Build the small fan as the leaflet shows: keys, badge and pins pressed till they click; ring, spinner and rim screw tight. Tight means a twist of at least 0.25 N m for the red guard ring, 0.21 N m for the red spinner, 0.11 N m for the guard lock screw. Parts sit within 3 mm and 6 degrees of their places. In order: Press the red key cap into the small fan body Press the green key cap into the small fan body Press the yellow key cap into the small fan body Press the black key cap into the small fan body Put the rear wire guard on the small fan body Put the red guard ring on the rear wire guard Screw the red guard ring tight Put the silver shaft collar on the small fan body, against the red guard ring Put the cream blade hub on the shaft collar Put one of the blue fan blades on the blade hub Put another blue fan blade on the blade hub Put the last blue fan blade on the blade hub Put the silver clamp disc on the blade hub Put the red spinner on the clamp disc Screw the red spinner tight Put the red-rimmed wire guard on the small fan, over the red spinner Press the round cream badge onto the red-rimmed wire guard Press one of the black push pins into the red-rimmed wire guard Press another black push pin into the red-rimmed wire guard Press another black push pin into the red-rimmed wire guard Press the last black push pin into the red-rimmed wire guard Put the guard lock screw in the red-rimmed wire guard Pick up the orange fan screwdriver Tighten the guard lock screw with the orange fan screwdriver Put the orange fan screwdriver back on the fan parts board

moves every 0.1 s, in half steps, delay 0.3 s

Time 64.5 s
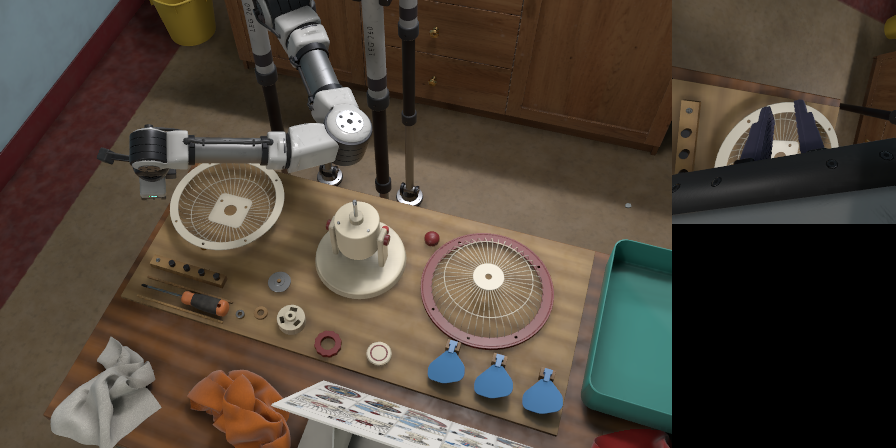C556 R381786475480588543507457590024e478754472

R507534494509576482500e403402481
R505534491507576481500e390406492
R504534489504576482500e386416503
R503532486502576482500e384424515
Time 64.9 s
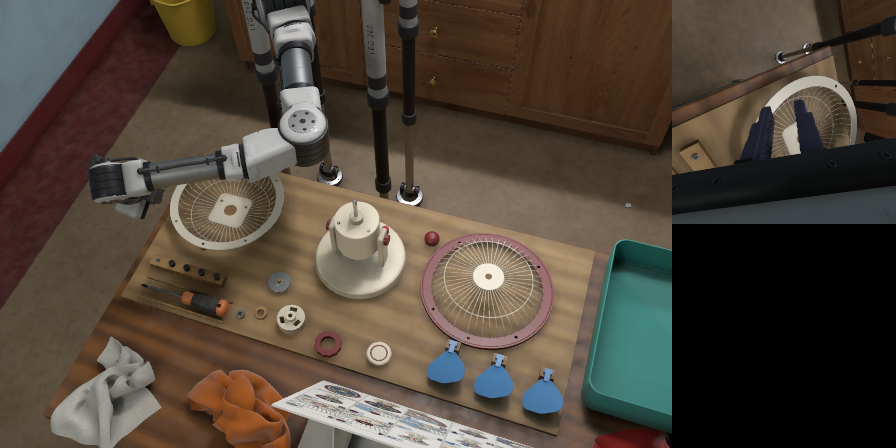C556 R382794475519583552548446569024e458740467

R504530484499572480500e397450520
R501528485495564483500e410472520
R500522487496546488500e438478518
R499514491496530492500e461484513
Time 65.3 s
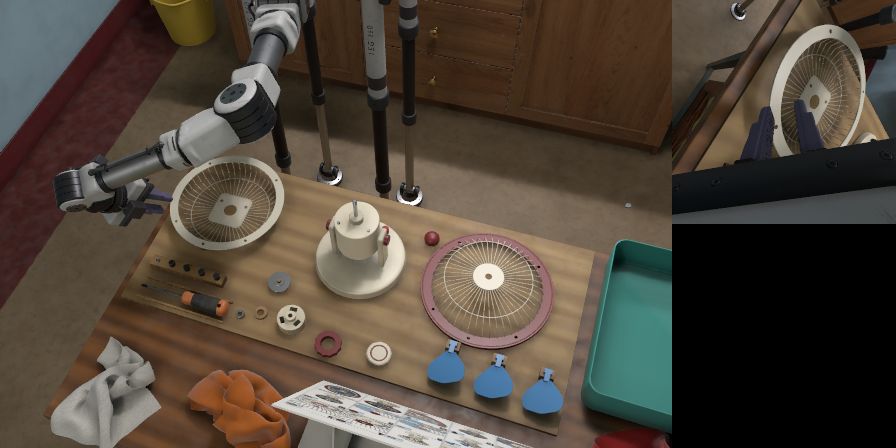C556 R383801471558576530569435530024e434726469

R501506496499514497500
hold
hold
hold
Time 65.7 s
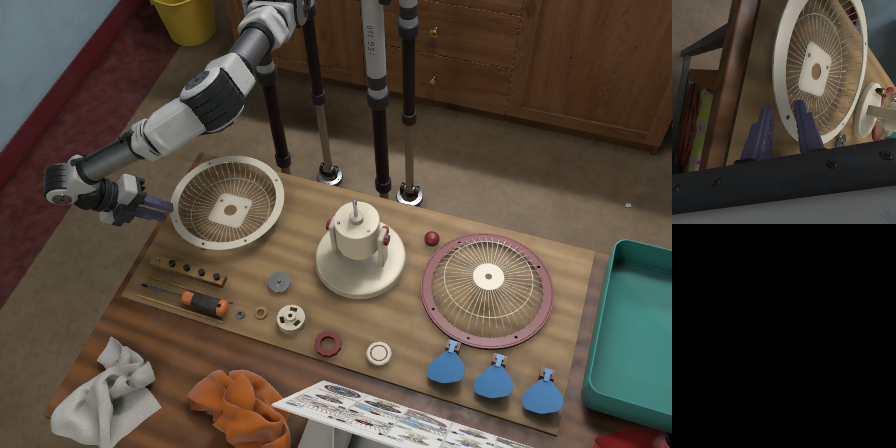C556 R383804470566573517571432518024e425723472

R503506503500502500500
R507514509500504500500
R514520509500504500500
R518522509
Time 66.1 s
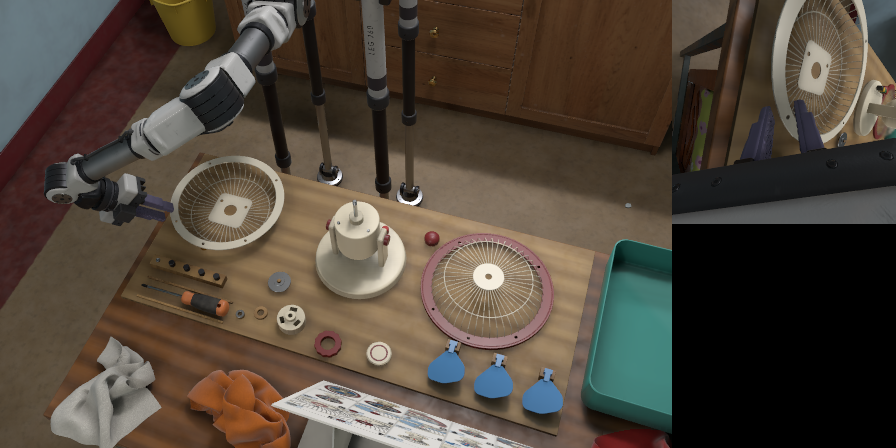C556 R383804470566573517571432518024e425723472

R521522508
R521522506
R518520504
R514516503e503500499
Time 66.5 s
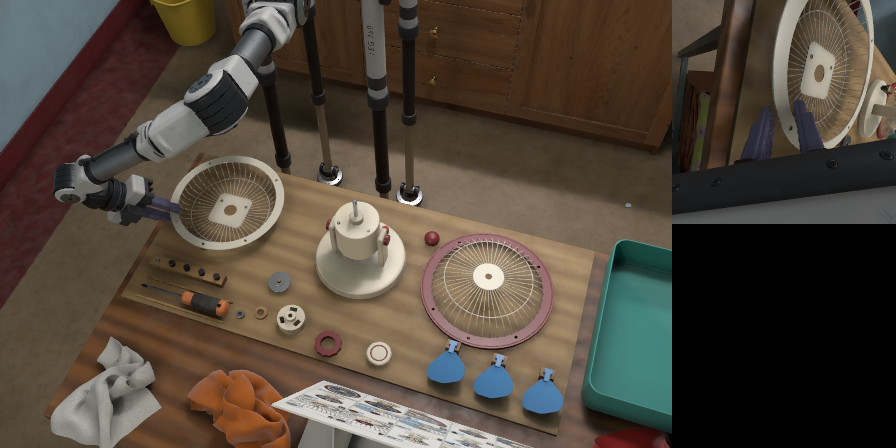C556 R387809472566573515571432516024e428724471

Re502494501
R502502501
hold
R500500500500500500476
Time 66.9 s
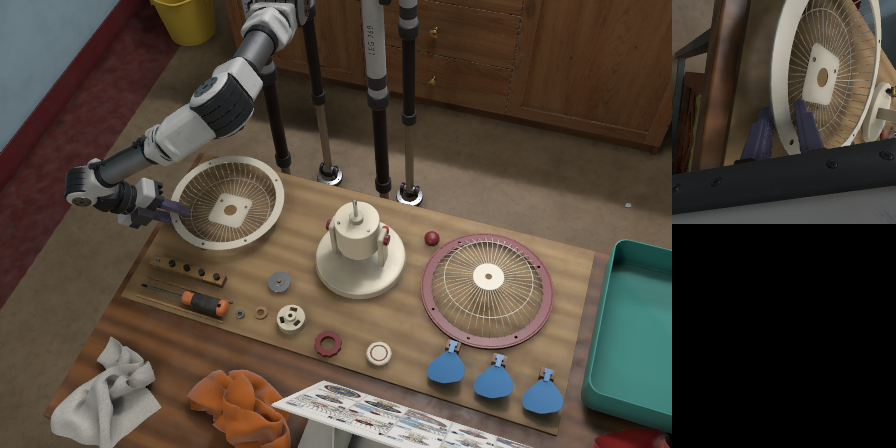C556 R390812473566573515571432516024e429725470

R500500500
hold
hold
hold
hold
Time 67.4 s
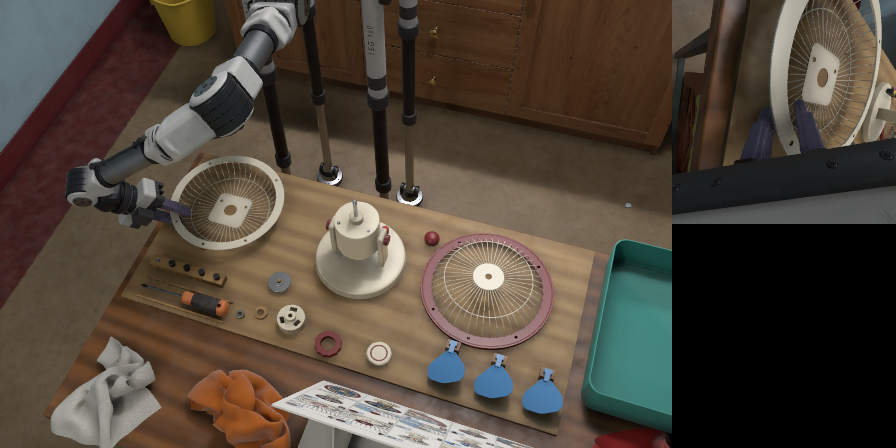C556 R390812473566573515571432516014e429725470

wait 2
R500488500
R501474498
R502460494498492499500
R507456488499482497500
R515462471501462498500e529486498
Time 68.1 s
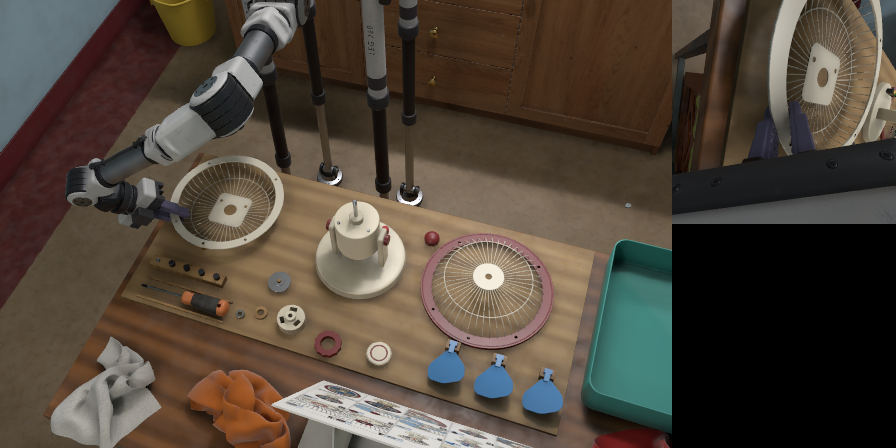C556 R389811473566574515572432516013e430723470

R522474457500444500500e539498493
R531476450500434500500e552502491
R537476452501432498500e560500494
R540474459501434498500e565498496
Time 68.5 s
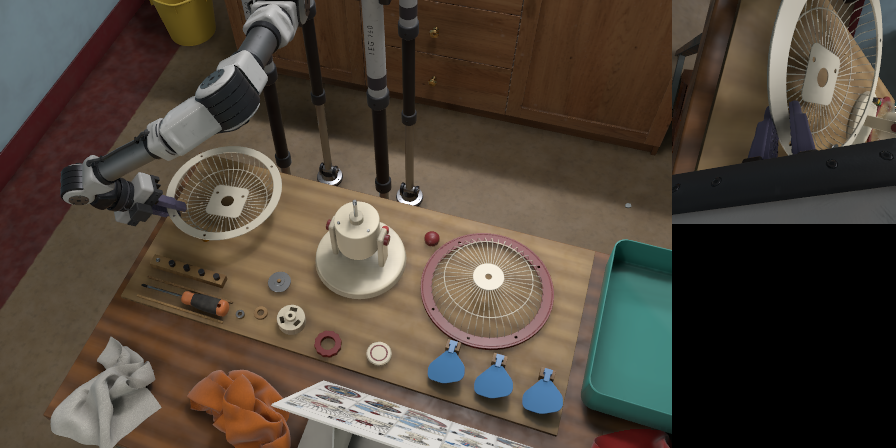C556 R392802467560574532565432535013e436721470

R543468465501438498500e568492500
R548446469500440500500e576474507
R558426470500442500500e584458516
R568418472500442500500e599470520
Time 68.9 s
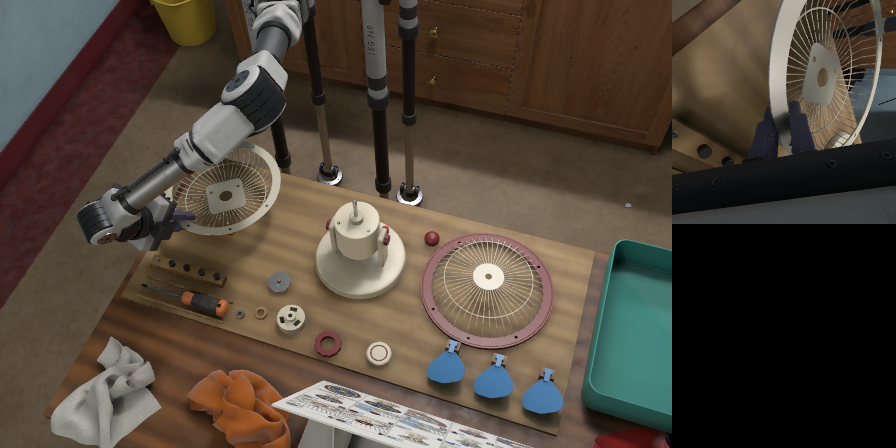C556 R400796458538574556540432562013e450720469

R575420474503442499500e609480527
R583426477503442499500e615490534
R588432481502442501500e618496543
R595438486502442501500e620508551
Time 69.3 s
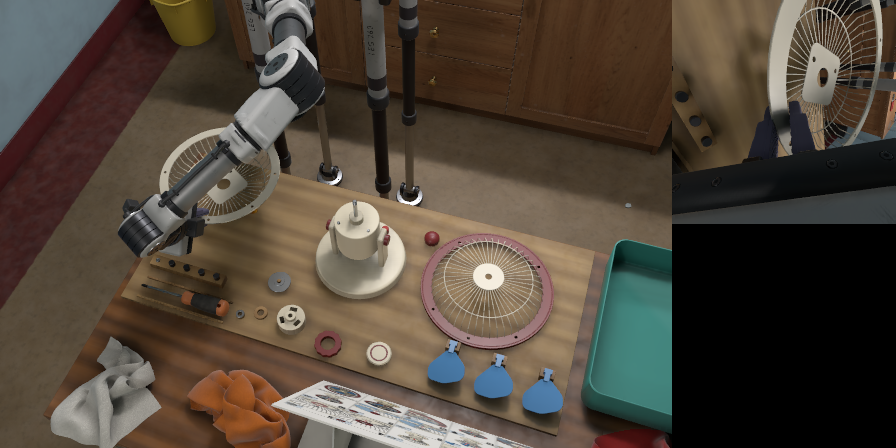C556 R412782452513574566514433573013e471713473

R598444489502442501500e615508559
R600450490502442501500e606506567
R601454492502442501500e596504574
R604460496502442501500e591510578
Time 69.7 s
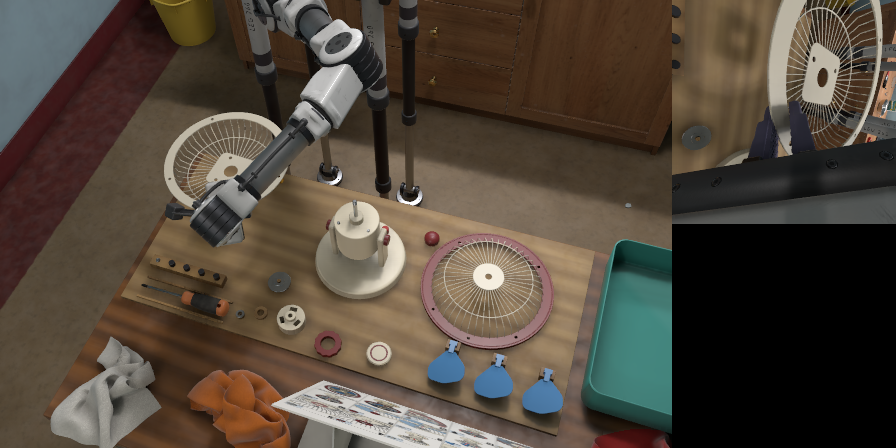C556 R431768448484574565482433572013e497713484

R608464497502444501500e584514584
R611470500502442501500
R612474503502440501500e572518595
R611478505500438500500
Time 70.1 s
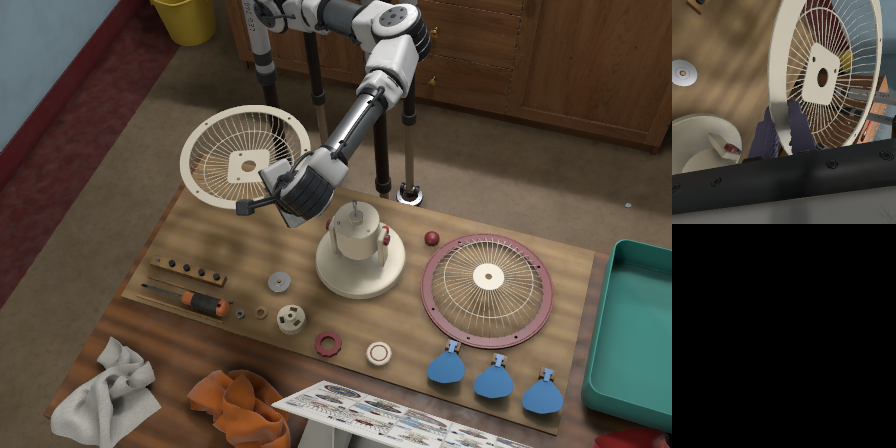C556 R456758447455574550450432554013e517715501

R614482503500438500500
R611488505502438501500e544518595
R609496504501440503500
R599502504501444503500
